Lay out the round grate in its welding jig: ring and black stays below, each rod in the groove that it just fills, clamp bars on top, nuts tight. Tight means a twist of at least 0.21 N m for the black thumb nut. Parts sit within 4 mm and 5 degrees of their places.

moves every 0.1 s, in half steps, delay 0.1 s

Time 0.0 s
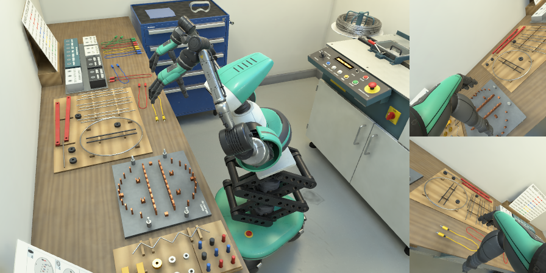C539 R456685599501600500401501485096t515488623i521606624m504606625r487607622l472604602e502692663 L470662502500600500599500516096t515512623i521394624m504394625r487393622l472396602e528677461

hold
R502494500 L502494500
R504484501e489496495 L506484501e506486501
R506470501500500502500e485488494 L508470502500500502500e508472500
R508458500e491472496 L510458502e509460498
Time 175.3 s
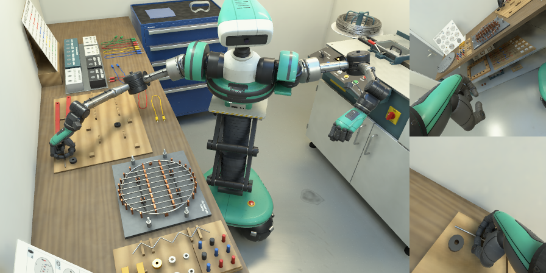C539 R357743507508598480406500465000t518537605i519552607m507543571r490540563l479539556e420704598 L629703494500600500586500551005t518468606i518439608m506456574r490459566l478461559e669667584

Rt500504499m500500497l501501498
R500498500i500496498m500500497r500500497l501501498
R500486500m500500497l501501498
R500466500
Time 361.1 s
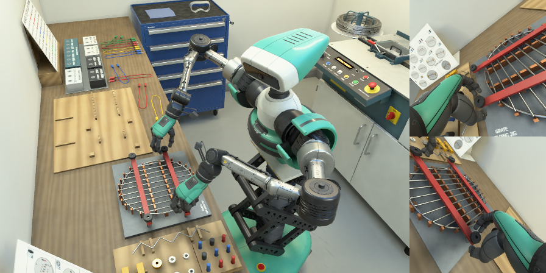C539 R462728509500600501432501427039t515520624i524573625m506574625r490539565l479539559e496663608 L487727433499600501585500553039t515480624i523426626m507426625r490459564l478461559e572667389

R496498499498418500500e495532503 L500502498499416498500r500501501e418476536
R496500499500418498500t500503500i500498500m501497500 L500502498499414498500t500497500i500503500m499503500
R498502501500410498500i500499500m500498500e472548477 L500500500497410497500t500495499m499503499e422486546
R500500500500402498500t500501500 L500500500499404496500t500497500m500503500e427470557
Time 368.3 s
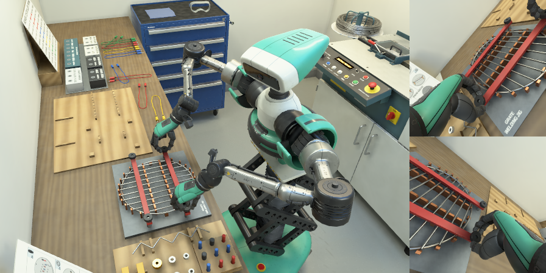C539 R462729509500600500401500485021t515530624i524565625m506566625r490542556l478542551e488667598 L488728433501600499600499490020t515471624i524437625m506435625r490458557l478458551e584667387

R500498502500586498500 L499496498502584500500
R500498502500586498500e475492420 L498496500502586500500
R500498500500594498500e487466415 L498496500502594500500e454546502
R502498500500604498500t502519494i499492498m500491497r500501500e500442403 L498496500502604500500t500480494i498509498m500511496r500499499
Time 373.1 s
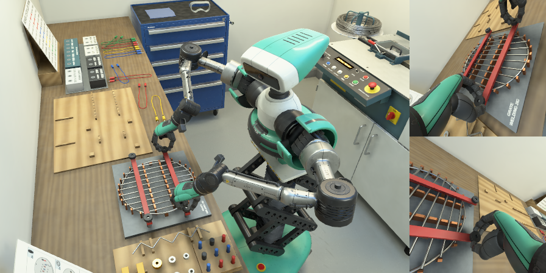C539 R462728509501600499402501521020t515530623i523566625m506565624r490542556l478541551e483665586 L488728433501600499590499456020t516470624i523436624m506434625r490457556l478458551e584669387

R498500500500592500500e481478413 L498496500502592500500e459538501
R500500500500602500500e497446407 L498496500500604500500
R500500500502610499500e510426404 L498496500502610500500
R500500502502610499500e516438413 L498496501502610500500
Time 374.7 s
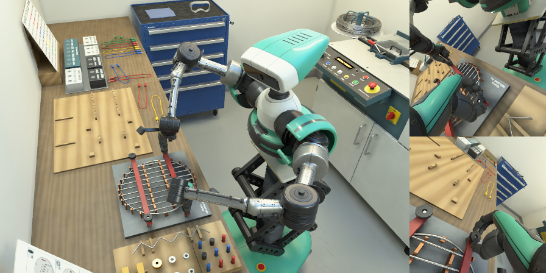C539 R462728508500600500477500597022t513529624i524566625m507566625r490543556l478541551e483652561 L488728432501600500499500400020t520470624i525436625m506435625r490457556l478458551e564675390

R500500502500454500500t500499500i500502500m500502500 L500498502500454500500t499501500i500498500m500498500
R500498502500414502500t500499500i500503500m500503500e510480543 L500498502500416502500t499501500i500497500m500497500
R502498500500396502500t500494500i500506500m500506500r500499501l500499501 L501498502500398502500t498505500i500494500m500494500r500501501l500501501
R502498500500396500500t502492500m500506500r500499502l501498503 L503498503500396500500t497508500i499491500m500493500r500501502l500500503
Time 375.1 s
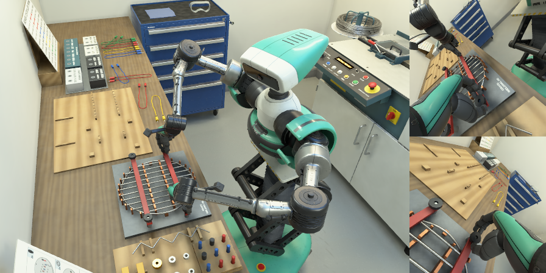C539 R461729508500600500447500585026t512526624i524568625m507568625r490543556l478541551e484650566 L487728432501600500531499405025t519473624i525434625m506432625r490457556l478458551e572675388

R500500502500402500500t502494500r500498506l501498505e517494578 L501498502500404500500t496509500i499493501m500496501r500502506l500501504e556488490
R500500502500410502500i500502501m500502501r500499504 L500500502500410502500t497505500i499497500r500501504l501503504
R500498500500412502500 L500498502500412502500t498501500r500502507l501502505
R500498500500414500500t501500500r500498503l500500502 L500500502500414500500i500501500r500501505l500500503
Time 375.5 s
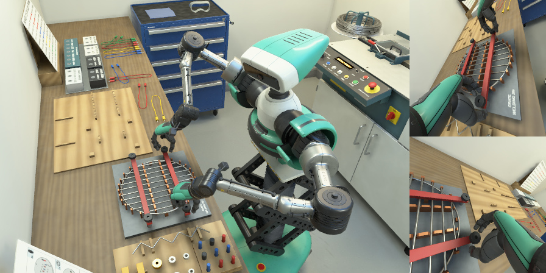C539 R462728509500600500402500521039t514520624i524573625m507574625r490541561l479539556e489650586 L488728432501600500590499456040t516482624i524426625m506427626r490459561l478460555e585673386

R500500502500412500500r500498503e525546594 L498500500500414500500l500500503
R500500500500406502500r500499503l500500502e528562593 L498500500500406500500r500500502
R500500502498402500500r500500502l500500502 L498500501498400500500m500499500
R498498501498406500500 L498498501498404500500l501500501
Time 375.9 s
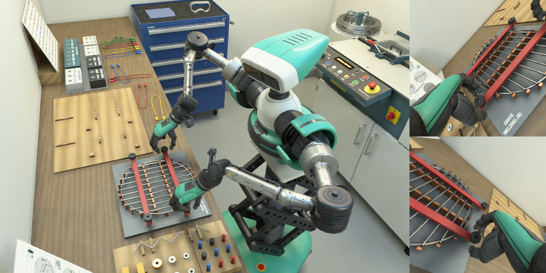C539 R462729508501600501407501463039t515520624i524574626m507574625r490539564l479539557e493658600 L488728432501600501599499512039t515481624i524426626m506427626r490460565l478461559e582672386

R498500501498414500500r500501502l500500502 L500500500498412500500
R498500500498418500500 L499500498498418500500
R496500499498420500500e500532510 L499500498499420498500e421480533
R496498499498420500500e489536502 L500500498499418498500
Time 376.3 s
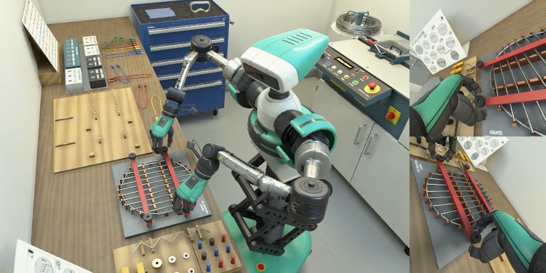C539 R462729509501600501456501410039t515520624i524574626m507574625r490540566l478539560e497667610 L487728433499600501565500576040t515481624i524426626m506426626r490460566l479461560e562667392

R498500501500416500500e480548487 L500498500499414498500
R500500500500406500500 L500500500499406496500e422472552
R500502500500398498500t500504501i500497500m500496500e460528452 L500502500499400496500t500496500i500503500m500504500e429442566
R499496498499394498500t501505500i499496499m499497499l501500499 L500496500499394498500t500494500m500504499e440428574
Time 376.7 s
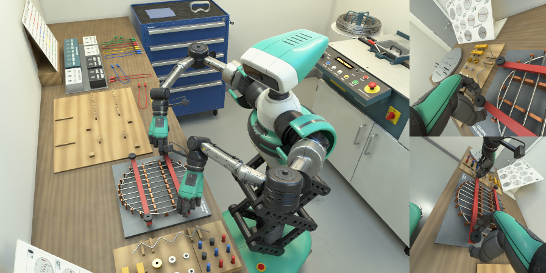C539 R462729509500600501510501401039t515520624i524574626m507574625r490540566l478539560e493673607 L487728433499600501515499599040t515481624i524426626m506426626r490460566l479461560e551664399

R502502499500408498500t500500501i500497500m500499500l501500500 L502498500499408498500t500499500i500502500m500502500e454446565
R500498498500450500500t500501500i500499500m500499500 L500494500499448498500t500497499i500502499m500502499
R500498498500484500500 Lt500501500i500501500m500501500
Lm500501500
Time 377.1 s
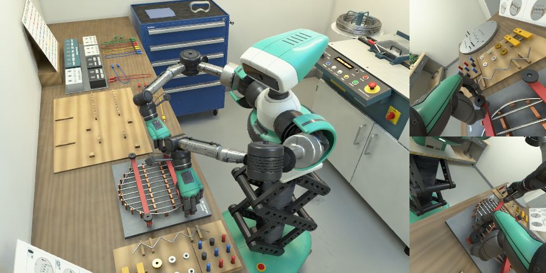C539 R461729509500600500565500424034t515522625i524570626m506572625r490540566l479539560e485675595 L487727433499600500456500590033t515477624i524429625m506429625r490460566l479461560e542653411

Rt500505500i500495500m500496500 L502500500500500500500t500498500i500503500m500504500
Rt500505500i500494500m500495500 L500500500t500492500i500505500m500505500
Rt500505500i500494500m500495500 Lt500496500i500505500
Rt500505500m500495500 Lt500497500i500502500m501500500
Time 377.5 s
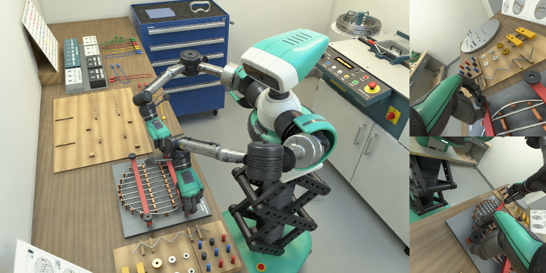C539 R461728508500600500566500425025t515526625i524567626m507567625r490540566l479539560e485675595 L487727432500600500455500589025t515473624i524433625m506433625r490460566l479461560e541653411

Rt500503499m500498499 Lm500502499
Rt501513496i499493497m499495497r500500498l500500498 Lt501488497i499506498m500506498r500500498l500500498
Rt502522492i498488496m499491495r500500497l500500497 Lt502479493i499511497m499511496r500500497
Rt501518495i498490497m499492497 Lt502476491i498513496m500512495l501500497
Rr500500497l501500497 Lm500513495r500500497
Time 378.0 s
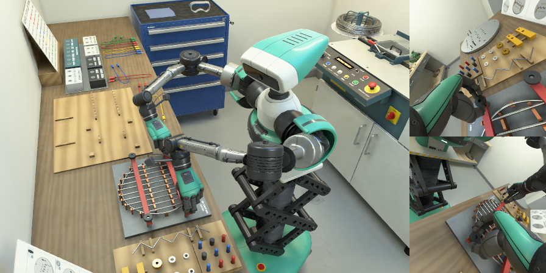C539 R461729508500600500566500425021t515529624i524565625m506565624r490540564l479539558e485675595 L487727433500600500455500589021t515471624i524434625m506434625r490460564l479461558e541653411

Ri498490497r500500497 Lt503477492i498513496r500500497l501499498
Rl501501498 Ll500500498
Rr500500497l500500498 Lr500500497l500500498
hold
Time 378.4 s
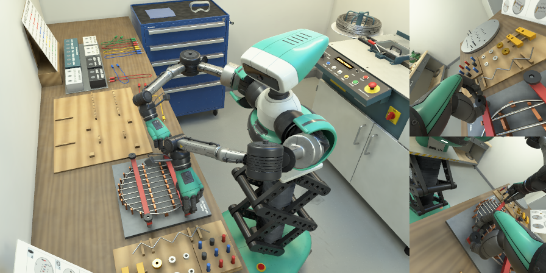C539 R461729508500600500566500425021t515529624i524565625m505565625r491540561l479540555e485675595 L487727433500600500455500589021t515470624i524434625m506435625r490460561l479460555e541653411

R500500500500506500500r500500497l500500498 L500498500500506500500r500499497l500499498
R500500500500522500500 L500498500500522500500
R500498500500534500500 L500498500500534500500e514488493
R500498500500540500500t503517495r499501498l500501499 L500498500500540500500r500499498l500499498
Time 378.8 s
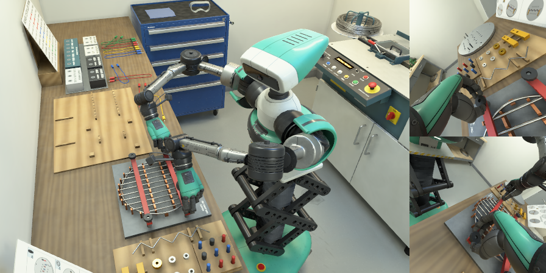C539 R462729509500600500558500419021t513529624i524565625m505565625r491540558l479540553e486675597 L487727433500600500464500593021t517470624i524434625m506435625r490459558l479459553e542653410

R498500500500540500500t505520494i498489497m500492497l500501499 L498500500500540500500
R498500500498540500500t506522492i498488496m500491496l500501499 L498500500500540500500t498477492m500511496
R500498500498540500500t508524491i498487496m500490496r500502499l500501499 L496498499500540500500t496477492r499499499
R500498500500540500500 L496498499500542500500
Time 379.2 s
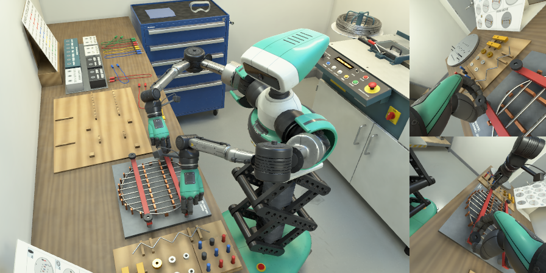C539 R461729509501600500532500405019t510530624i524564625m506564624r490541557l478541552e490675603 L487727433500600500492500600019t521470624i524436625m506436625r490459556l478459551e546651408

R500498500500534500500t510524492 L500500500500536500500t494480493i498509497m500510496r499498499e524490487
R500498500500520502500t512523492i497487496 Lt494478492i498510497m500511495
L500500500500506500500t492478492
R500498500500502500500
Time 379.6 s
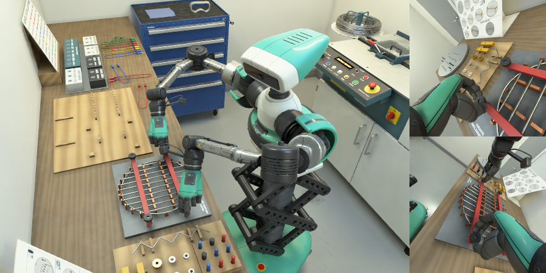C539 R461729509500600500513500401019t509530623i524563625m506564624r490542556l478541551e492675607 L487727432500600500512500599018t521469624i523436625m505436625r490457556l478458551e550650405

Rt514524492 Lt491478492
R500498500500506500500 L502498500500506500500
R500498500500516500500e506492508 L502500500500520500500
R500498500500524500500t515524491 L502500500500532500500t489478492m501510496
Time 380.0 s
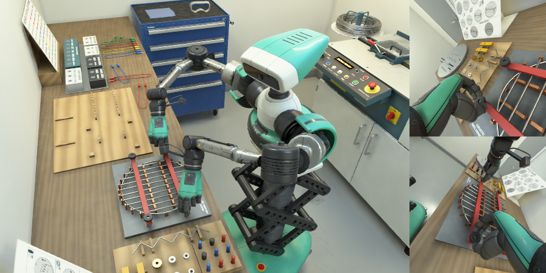C539 R461729509501600500508500400019t509530623i524563625m506564624r490542556l478541551e493674607 L487727433500600500518500598018t521469624i523436625m505436625r490457556l478458551e551650404

R500498500500528500500 L502498500502538500500
R500498500500530500500t516523492 L500500500500538500500
R502498500500530500500 L502500500500538500500t487478491i500510497
R502498500500526500500t517524491 L502500500500532500500
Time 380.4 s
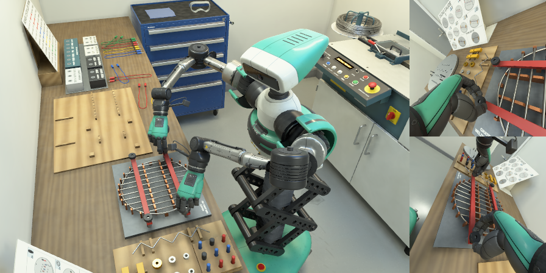C539 R461729509501600500491500400019t509530623i524564625m506564624r490542556l478541551e495673609 L487727433500600500540500592019t521469624i523436625m506436625r490457556l478458551e555651401

L502500500500518502500
Rt517523492
hold
Lt487479491i498507498m500512495
Rt511514496i498491497m500495498 Lt494488496i499504499m500508497
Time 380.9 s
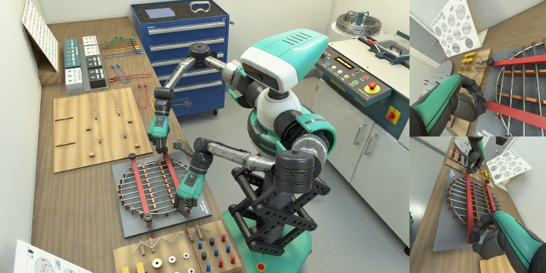C539 R461729509501600500483500401019t510530623i525564625m506564624r490542556l478541551e495673610 L487727433500600500550501587018t521468624i524437625m505435625r490457556l478458551e558652399

Rt502502500i500499500m500499500 Lt499498500i500501500m500501500
Rt500499500i500501500m500501500 Lt500501500i500499500m501499500
Rt500498500i500502500m500502500 Lt499502500i500499500m501498500
Rt501498500i499502500m500502500 Lt498502500i500498500m500498500
Rt501498500i500503500m500502500 Lt498502500i500498500m500498500
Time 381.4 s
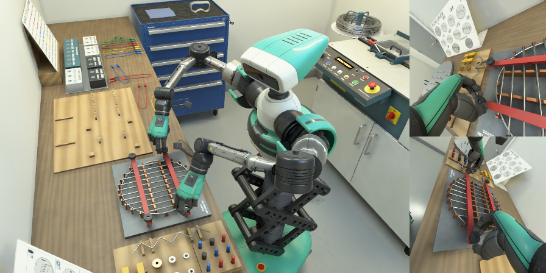C539 R461729509501600500482500402023t508528623i525566626m506565625r490542556l478541551e495673610 L487727433500600500550501587021t522470624i525436625m506433625r490457556l478458551e559652399

Rt503493500i499507500m500508500r500499502l500499501 Lt497508500i500492500m500493500r500502502l500501502
Rt506491501m500509500r500499504l500499503 Lt494509500i499491500r500501504l501503503
Rt505494501m500506501r500497505 Lt494508500i499493500m500496500r500502507l501502505
Rt503498501m501501501r500499506l501498506 Lt496503500i499498500l500501503
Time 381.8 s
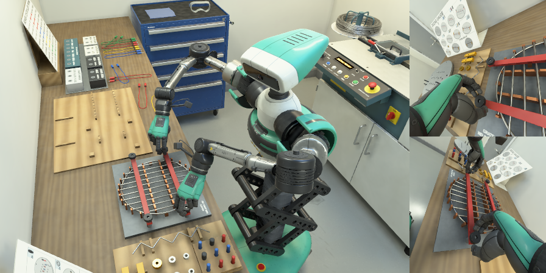C539 R462729509501600500482500402035t511522624i524572626m506572625r490541558l478541552e496673610 L487727433500600500550500587034t519477624i525429625m506427625r490458557l478460553e559652399

R500494500t501501500m501499500l501499504 L500492500r500501503l500500502
R500478502t501501500r500501503l500500503 L500476500r500500502l500500502e508488502
R501458502500506500500r500500502l500500502 L502458499500506500500r500500502e518482500
R503438507500518500500r500500502 L507438497500516498500l501500502e540484489
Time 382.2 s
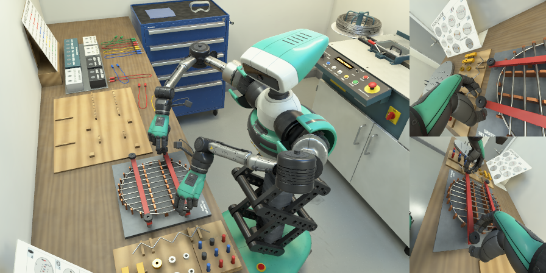C539 R461727509501600500482500402038t514520624i524573626m507574625r490540564l479539557e496673610 L487725433499600500550500587039t515480624i524426625m506426625r490459563l478461556e560651399

R507428516500528500500 L514428491500528500500r500500502l501500502e560490481
R511430531500534500500l500500501 L525430479500534500500
R514436544500536500500 L536436469500538500500
R516448557500538500500 L547448466500538500500r500501501l500500501
